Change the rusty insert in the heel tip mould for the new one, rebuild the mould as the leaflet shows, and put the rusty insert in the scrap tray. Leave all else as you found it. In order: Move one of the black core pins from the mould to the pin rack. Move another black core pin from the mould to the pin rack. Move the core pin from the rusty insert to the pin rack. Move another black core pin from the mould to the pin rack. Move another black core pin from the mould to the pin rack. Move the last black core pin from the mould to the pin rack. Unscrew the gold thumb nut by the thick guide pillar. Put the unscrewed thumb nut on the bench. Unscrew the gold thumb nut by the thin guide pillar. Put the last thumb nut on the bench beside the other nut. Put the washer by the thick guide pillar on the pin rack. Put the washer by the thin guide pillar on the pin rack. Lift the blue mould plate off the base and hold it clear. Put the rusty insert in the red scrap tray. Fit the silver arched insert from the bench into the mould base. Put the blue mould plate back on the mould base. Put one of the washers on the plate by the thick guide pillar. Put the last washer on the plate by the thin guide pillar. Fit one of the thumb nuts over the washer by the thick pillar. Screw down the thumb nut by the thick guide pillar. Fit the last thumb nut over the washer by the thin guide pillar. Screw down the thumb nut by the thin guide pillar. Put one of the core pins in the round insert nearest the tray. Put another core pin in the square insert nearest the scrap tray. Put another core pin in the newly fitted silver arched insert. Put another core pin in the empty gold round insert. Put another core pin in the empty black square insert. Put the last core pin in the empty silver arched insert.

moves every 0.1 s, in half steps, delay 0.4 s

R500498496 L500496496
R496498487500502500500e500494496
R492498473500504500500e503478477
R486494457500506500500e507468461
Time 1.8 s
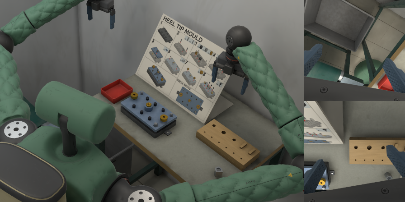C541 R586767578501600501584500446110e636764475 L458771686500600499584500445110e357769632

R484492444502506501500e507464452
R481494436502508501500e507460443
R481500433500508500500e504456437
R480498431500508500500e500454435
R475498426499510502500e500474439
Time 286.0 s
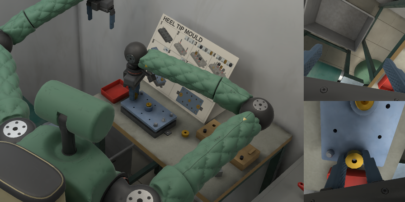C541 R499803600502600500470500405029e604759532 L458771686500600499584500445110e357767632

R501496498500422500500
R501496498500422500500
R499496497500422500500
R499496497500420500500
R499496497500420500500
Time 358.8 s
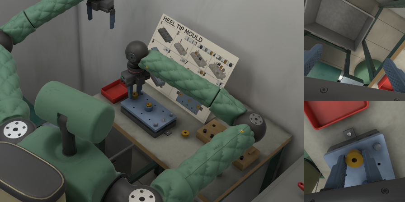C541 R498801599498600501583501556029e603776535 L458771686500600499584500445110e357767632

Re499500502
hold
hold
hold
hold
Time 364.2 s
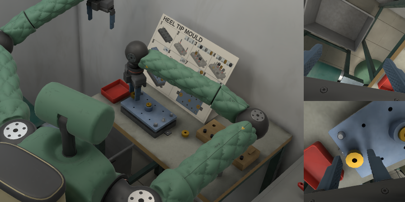C541 R499801600501600501531501405045e603771534 L458771686500600499584500445110e357768632

R499496497500562500500
R499496497500562500500
R500498496500562500500
R502498496500564500500
R501498498500562500500
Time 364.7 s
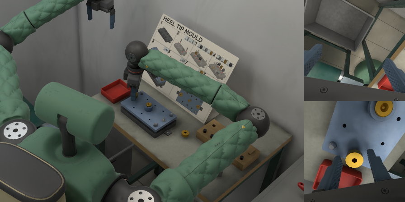C541 R499801600501600501474501404045e604769534 L458771686500600499584500445110e357768632

R501496498502562501500
R499496497502552501500
R499496497500528500500
hold
R501498498500500500500
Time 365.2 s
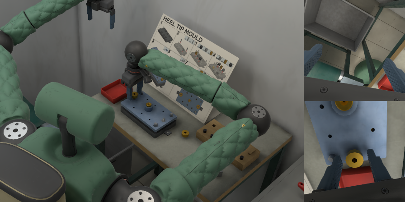C541 R499801600501600500425501434045e604766533 L458771686500600499584500445110e357768632

hold
hold
hold
hold
R499496497500500500496
hold
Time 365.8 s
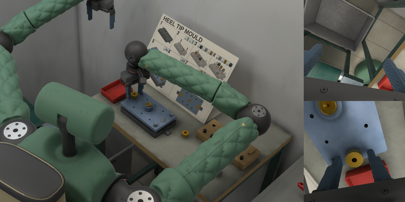C541 R499801600501600500417501444045e604766533 L458771686500600499584500445110e357768632

hold
R502498496
R502498496502500501496
hold
R499496497500500500496
hold
R501498498500500500496
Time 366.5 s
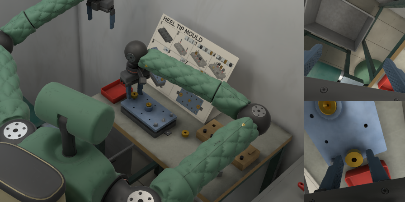C541 R499801599501600500417501444037e604766533 L458771686500600499584500445110e357768632

hold
R502498496500500500496
hold
R502498496500500500496
R499496497
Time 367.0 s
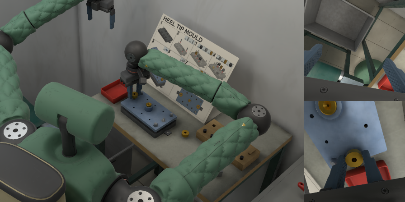C541 R499801600500600500417500444030e604766533 L458771686500600499584500445110e357768632

R499496497500500500505
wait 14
R501496498500488500500
R501496498500458500500
R500496496500432500500
R500496496502420501500
R500496496502420501500
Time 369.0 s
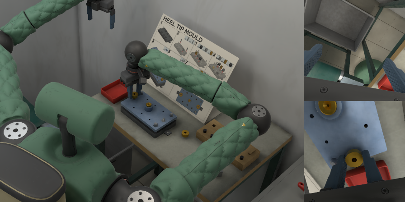C541 R499801600501600500419500441029e604766533 L458771686500600499584500445110e357768632

R501496498501418498500
R501496498501420498500
R501496498503418499500
R501496498502420501500
R502496496500420500500
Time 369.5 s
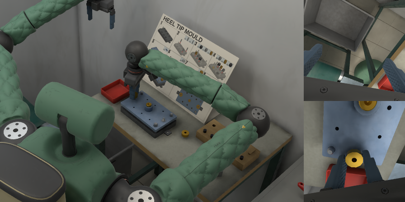C541 R499801600500600501475501403029e604770534 L458771686500600499584500445110e357768632

R502496496503420499500
R501496498503420499500
R501496498501420498500
R501496498500420500500
R502496496500420500500
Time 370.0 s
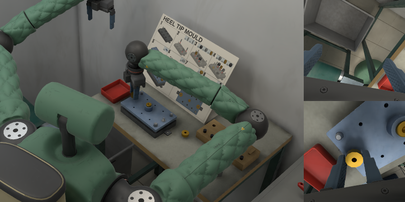C541 R498801600500600502548502413029e603773534 L458771686500600499584500445110e357768632

R502496496503420499500
R502496496503418499500
R500496496501420498500
R499496497500418500500
R499496497500418500500
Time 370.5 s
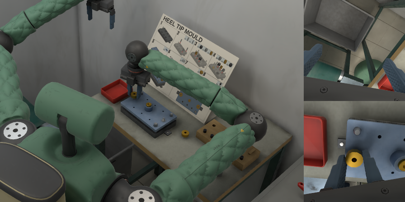C541 R498801599499600502595502468029e603776535 L458771686500600499584500445110e357768632

R499496497501418498500
R499496497501432498500
R499498497502462501500
hold
hold
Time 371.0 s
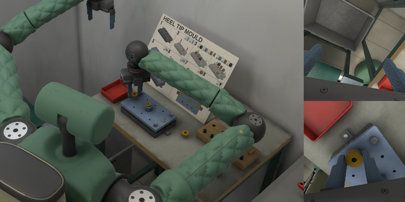C541 R498801599498600501591501542029e602778535 L458771686500600499584500445110e357768632

R501498498500500500500
R499496497
Re500492500
R501498498e497508501
Le512508504
Re496512503
Le515516506
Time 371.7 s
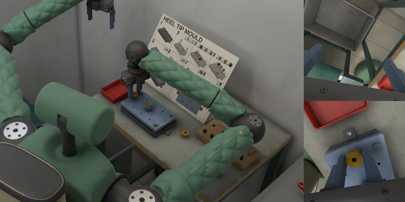C541 R498801599498600501583501556029e602778535 L458771686500600499584500445110e357768632

hold
hold
hold
hold
hold
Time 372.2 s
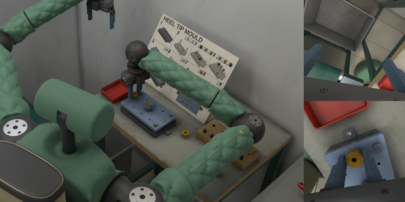C541 R498801599498600501583501556029e602780536 L458771686500600499584500445110e357768632

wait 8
R501498498500500500516
hold
hold
hold
R500496496
hold
